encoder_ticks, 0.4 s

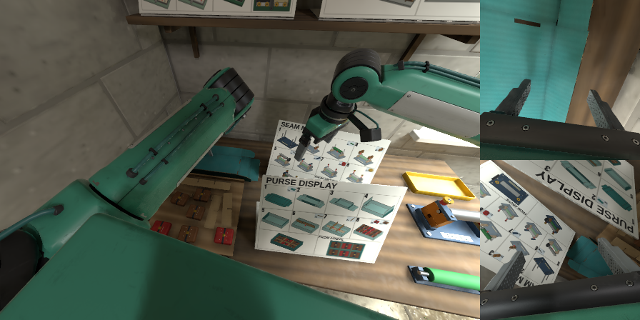R joints 97 32 -81 114 93 -97 32, 514 -84 1203, 14 2 -99, -76 65 -9, 110. L joints 99 -16 139 77 79 40 40, 704 359 900, 20 2 -98, 97 13 20, 85. Torso joints 741. Base. Head 17 49. Camera 131 22 1529, 63 20 -75, 29 -96 0
3156,2415,1125,3344,3107,944,2414,110,3173,1871,3625,2927,2942,2505,2505,85,741,0,0,2048,2243,2601

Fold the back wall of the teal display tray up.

3156,2415,1125,3344,3107,944,2414,110,3102,1899,3545,2757,2785,2704,2702,85,741,0,0,2048,2245,2601
